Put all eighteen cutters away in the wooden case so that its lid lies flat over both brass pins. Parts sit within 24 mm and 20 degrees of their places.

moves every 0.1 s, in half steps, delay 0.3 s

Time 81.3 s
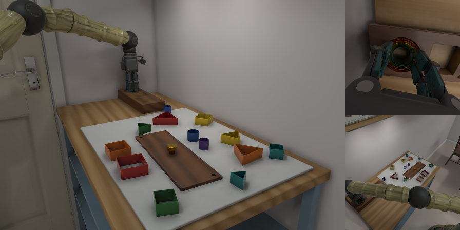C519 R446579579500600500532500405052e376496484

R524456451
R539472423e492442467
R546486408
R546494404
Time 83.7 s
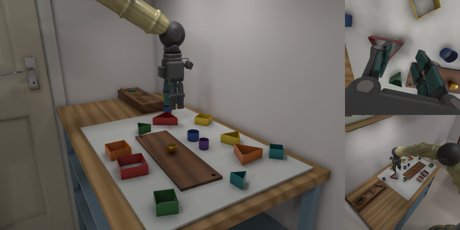C519 R499570471500600500533500405052e398455436

R538510420
R530518436
R520524461
R510522480
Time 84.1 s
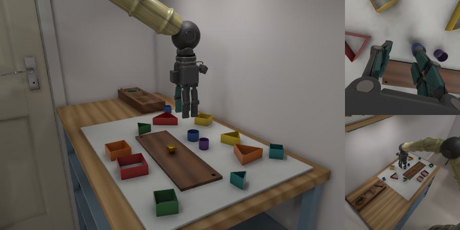C519 R509571451500600500533500405052e407454424

R501512494
R498502499
hold
hold
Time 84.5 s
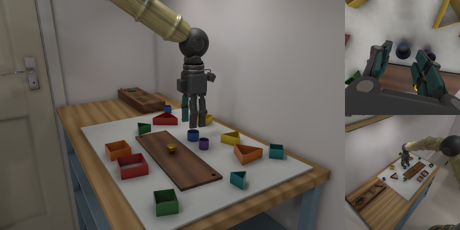C519 R513576443500600500533500405052e412456420

R500516500
R501532498
R501534498
R500526500
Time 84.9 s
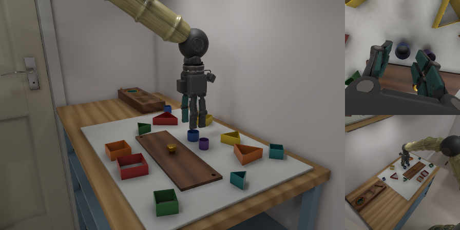C519 R513576443500600500533500405052e412456420

R498514499
hold
hold
hold
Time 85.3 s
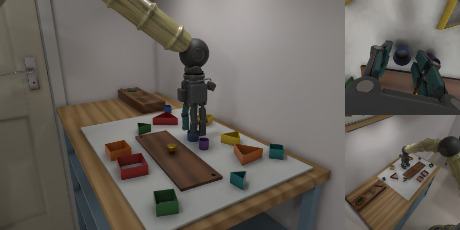C519 R514583443500600500533500405052e415458421

R499498502
hold
R499498502
R499498502
R499498502
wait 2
R500498500500500500481
hold
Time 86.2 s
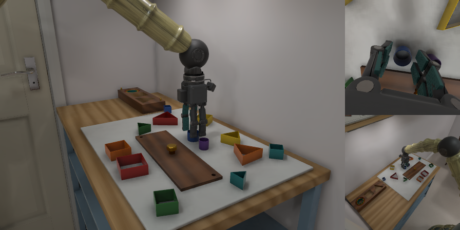C519 R514583443500600500533500405052e415458421

hold
R497500501
hold
hold
R500484500
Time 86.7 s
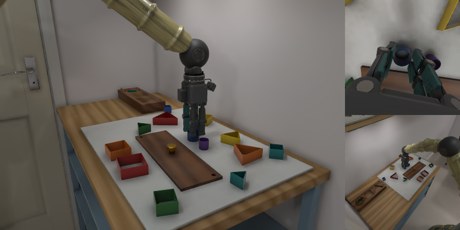C519 R514583443500600500533500405037e415458421

R498456499e479486499
R491432511
R480418535
R469430561
R458462582
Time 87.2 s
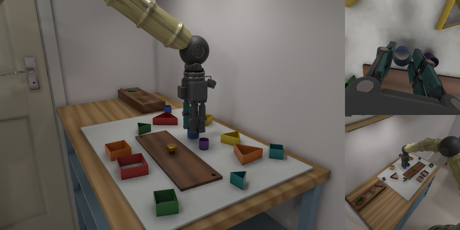C519 R514579443500600500533500405037e413457421

R454488596
R452498600
R450500599
R450498599
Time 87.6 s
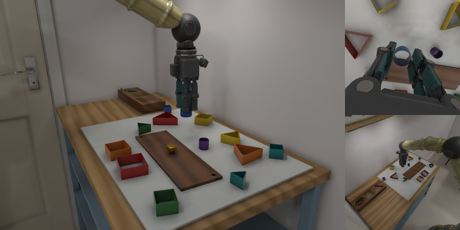C519 R507565455500600500533500405037e404453425

R450500599e463512552
R450500599
R450500599
R451500597
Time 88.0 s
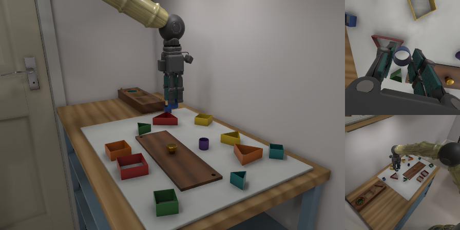C519 R497565477500600499532499405037e396455436

R452500600
R450500599
R451500597
R451498597e469528546
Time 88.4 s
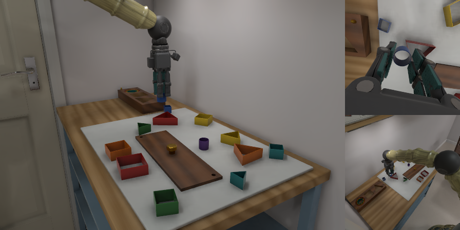C519 R486565499500600499532499405037e388458448

R450500599
R449500600
R450500599
R454500596
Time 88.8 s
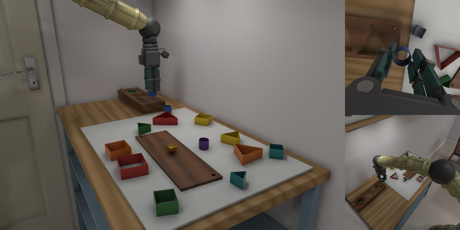C519 R475565521500600499532499405037e381464458

R451500597
R450502599
R450500599
R451502597
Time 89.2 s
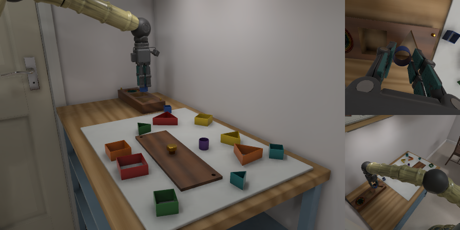C519 R464565543500600499532499405037e377472467

R454504592e493556541
R459510581
R469516561
R482518536
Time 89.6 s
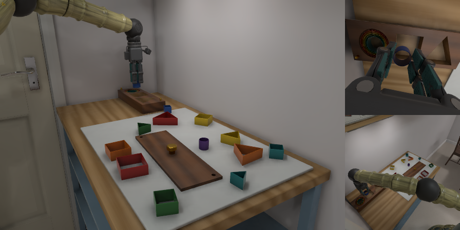C519 R453565565500600499532499405037e375483476

R491514518
hold
R499500502
hold
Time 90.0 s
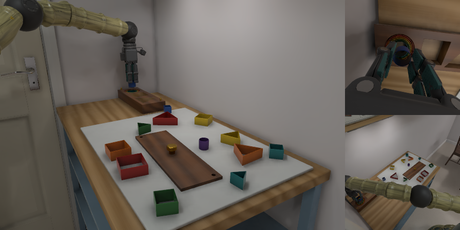C519 R447568578500600499532499405037e375493483

hold
hold
hold
R499500497
hold
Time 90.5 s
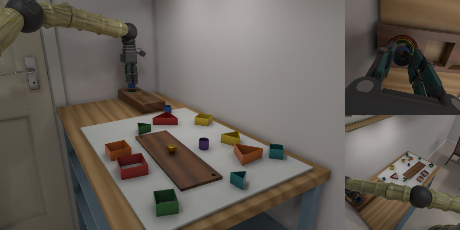C519 R446569579500600500532500405037e375494483

hold
hold
R500512500
R500526500
R500532500
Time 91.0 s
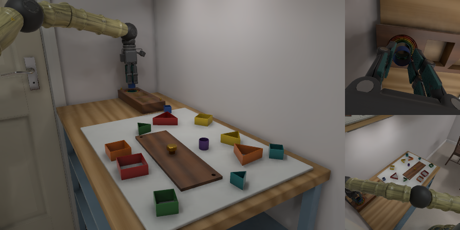C519 R446569579500600500532500405037e375494483

R500530500
R498526499
R498524499
R500514500
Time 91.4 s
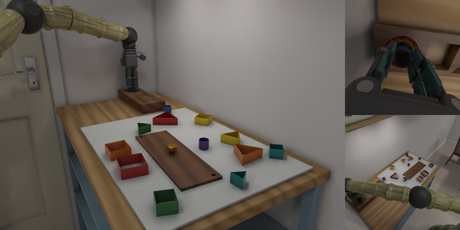C519 R446575579500600500532500405037e375495484

hold
R501500498
hold
R500500500500500500515
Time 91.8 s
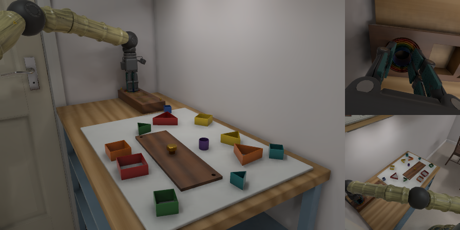C519 R446579579500600500532500405037e375496485

R500498500500500500507
hold
hold
R498496499
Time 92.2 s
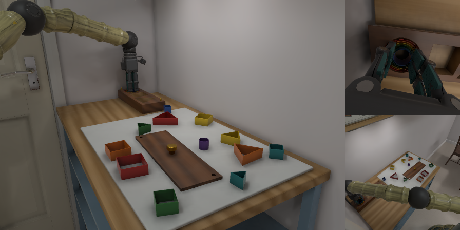C519 R446579579500600500532500405047e375496485

R501474494
R507452481
R525456449
R539472418
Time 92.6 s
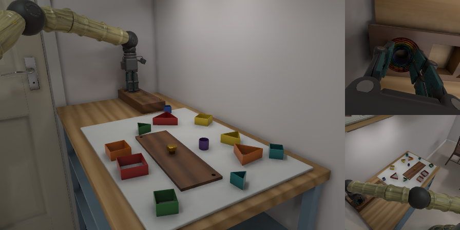C519 R446578579500600500532500405044e375496484

R546488404e496440462
R547494402
R547498402
R548498400
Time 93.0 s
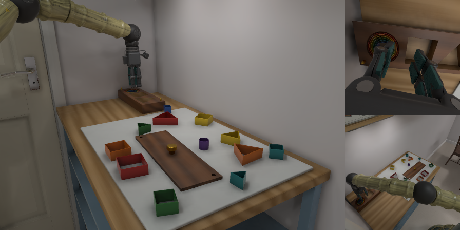C519 R453571566500600500532500405044e375486479

R548498400
R547498402
R546498404e516468463
R547498402
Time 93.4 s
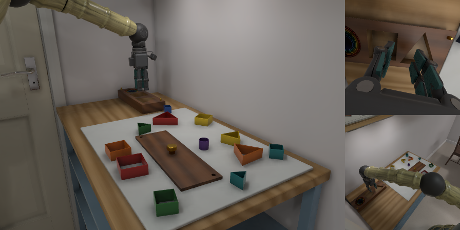C519 R463570544500600500533500405044e376474470

R547498402
R547498402
R547500402
R546500404
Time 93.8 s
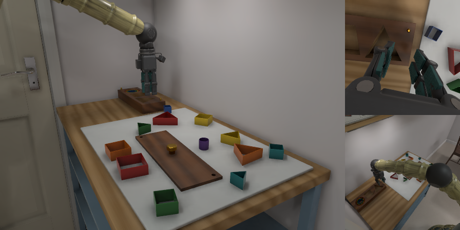C519 R474570522500600500533500405044e381466460

R547498402e527480460
R547498402
R546498404
R547500402
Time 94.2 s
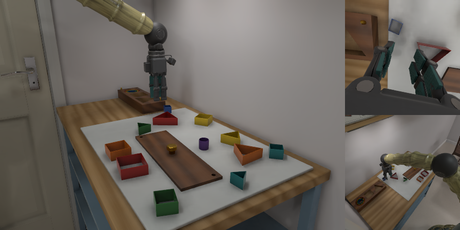C519 R484570500500600500533500405044e388460450

R547498402
R547498402
R547498402
R547498402
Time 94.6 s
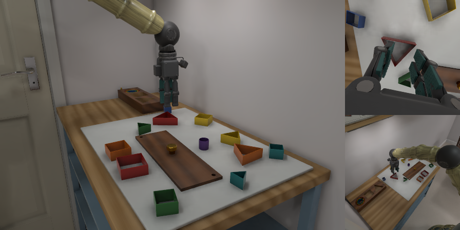C519 R495570478500600500532500405044e395456439

R546498401e530496455
R544498403
R546500404
R546504404
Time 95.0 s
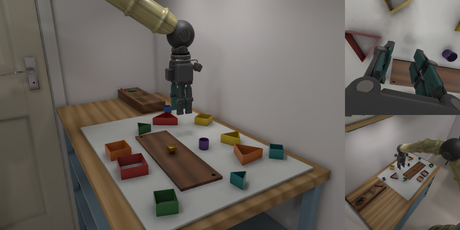C519 R506570457500600500533500405044e404454427

R541512415
R534516431
R519522458
R508524479
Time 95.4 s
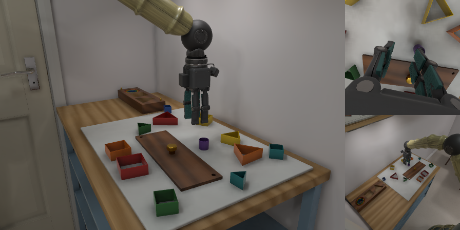C519 R516571435500600500533500405044e412454416

R501514494
hold
hold
hold
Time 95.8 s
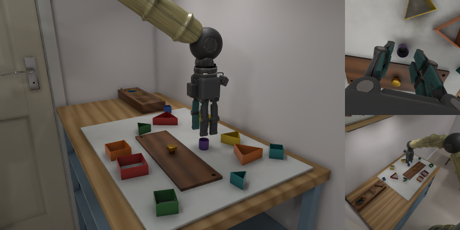C519 R520576427500600500533500405044e417456411

R500500500
hold
R499500502
hold
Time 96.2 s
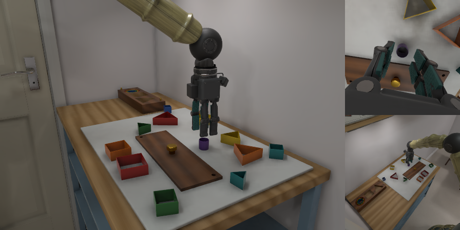C519 R520576427500600500533500405044e417456411

hold
R500498500
hold
R500508500
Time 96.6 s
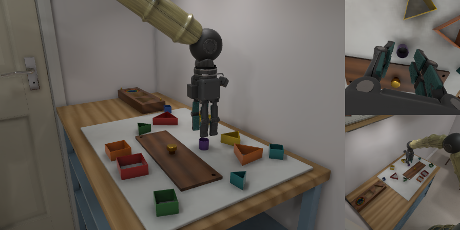C519 R520576427500600500533500405044e418456411

R498524499
R498532499
R500530500
R500520500
R498508499
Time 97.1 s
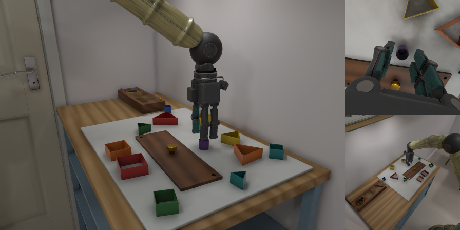C519 R520580427500600500533500405044e419457411

hold
hold
hold
hold
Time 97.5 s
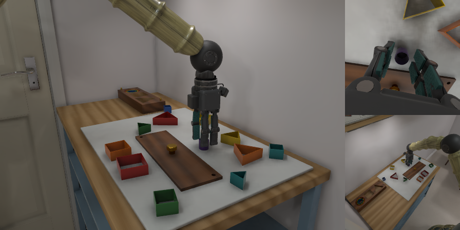C519 R520584427500600500533500405044e421459411

hold
R497498501
hold
hold
hold
R499498502500500500481
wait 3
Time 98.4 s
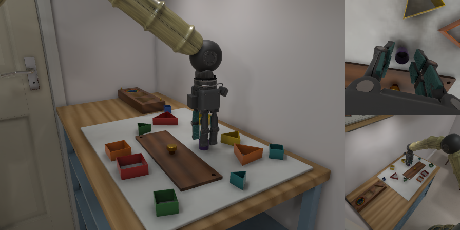C519 R520583427500600500533500405044e420459411

R498486499
R498458499
R494432510501500498496
R484418530e457472516
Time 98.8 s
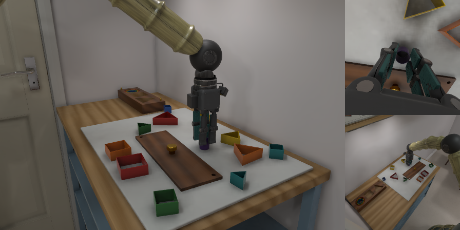C519 R520583427500600500533500405028e420459412

R472430556e454478532
R461460582
R454486592
R453496593
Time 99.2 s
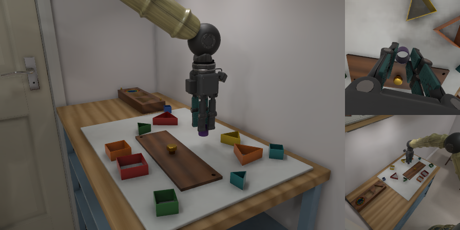C519 R519571430501600501532500405028e414454412

R452498595
R451498597
R452500595
R454500596
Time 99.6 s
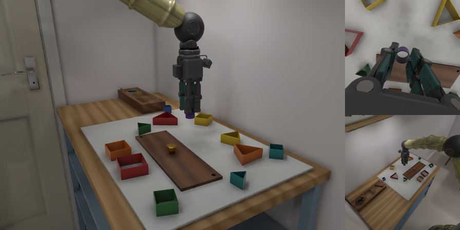C519 R509565449501600500533500405028e405452422

R454500596
R452500595
R452500595e465516551
R452500595
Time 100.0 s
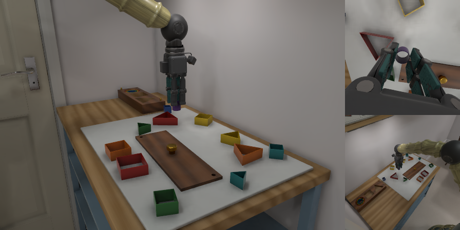C519 R499565470501600500532500405028e397453433

R452500595
R453500593
R454498596
R452500595
